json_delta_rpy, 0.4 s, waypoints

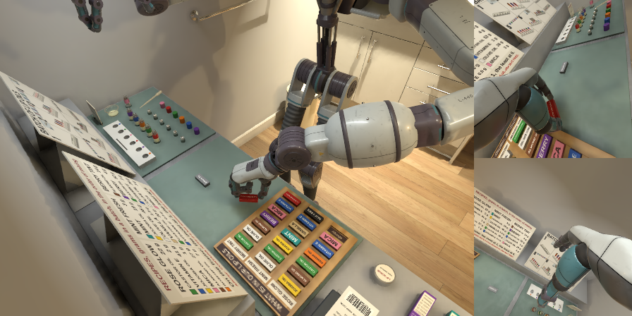R 697 -121 546, 0 0 -100, 100 0 0, 119, tips 21 -13 152, 30 130 154, 6 130 155. L 613 196 65, 0 0 -100, -64 77 0, 33, tips 21 -22 153, 22 -95 154, 9 -55 84. Camera 1001 579 782, -47 -52 -71, -71 70 -4

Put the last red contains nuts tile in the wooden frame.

{"right": {"position": {"x": -0.5, "y": 0.5, "z": 0.3}, "rotation": {"roll": -0.1, "pitch": 0.0, "yaw": 0.0}}, "left": {"position": {"x": -19.3, "y": 56.0, "z": 18.6}, "rotation": {"roll": 0.0, "pitch": 0.1, "yaw": 29.9}, "grip": 0.15, "thumb": {"thumb_x": 1.1, "thumb_y": -13.6, "thumb_z": -1.9}, "index": {"index_x": 1.7, "index_y": 13.8, "index_z": -2.0}, "middle": {"middle_x": 0.0, "middle_y": 0.0, "middle_z": -4.7}}}
